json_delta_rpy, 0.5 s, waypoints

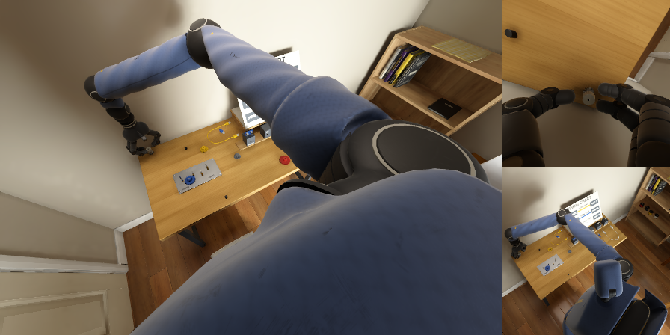R 905 -9 66, 6 0 -100, -10 99 -1, 34, tips 0 -29 158, 15 28 160, -15 28 160. Base. Camera 112 -49 792, 40 -35 -85, -65 -76 0

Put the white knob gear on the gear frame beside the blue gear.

{"arm": {"position": {"x": 28.1, "y": 5.6, "z": -13.3}, "rotation": {"roll": 0.1, "pitch": -1.8, "yaw": -11.0}, "grip": 0.23, "thumb": {"thumb_x": 0.0, "thumb_y": -0.2, "thumb_z": 0.0}, "index": {"index_x": 0.0, "index_y": 0.1, "index_z": -0.1}, "middle": {"middle_x": 0.0, "middle_y": 0.1, "middle_z": -0.1}}, "base": {"forward": -0.2, "left": 0.0, "turn_left": 0.0}}
